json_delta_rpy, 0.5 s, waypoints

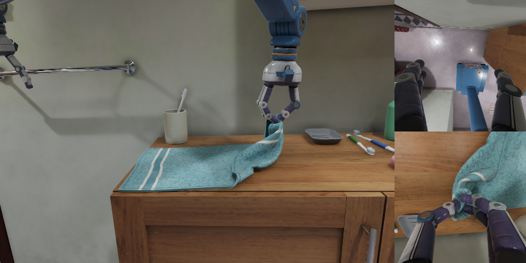R 578 -582 108, 3 8 -100, -6 100 7, 0, tips 0 -6 142, 12 8 141, -12 11 142. L 659 225 220, 0 0 -100, 0 -100 0, 126, tips 0 75 145, 12 -74 147, -12 -74 147. Camera -153 -452 267, 96 11 -25, 10 -99 -5

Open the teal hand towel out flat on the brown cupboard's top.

{"right": {"position": {"x": -17.6, "y": -65.5, "z": -52.1}, "rotation": {"roll": -6.6, "pitch": -2.4, "yaw": -0.2}, "thumb": {"thumb_x": 0.0, "thumb_y": 20.3, "thumb_z": -13.2}, "index": {"index_x": 0.0, "index_y": -18.3, "index_z": -10.5}, "middle": {"middle_x": 0.0, "middle_y": -17.9, "middle_z": -9.7}}, "left": {"position": {"x": -0.1, "y": 0.3, "z": 0.0}, "rotation": {"roll": 0.0, "pitch": -0.1, "yaw": 0.0}}}
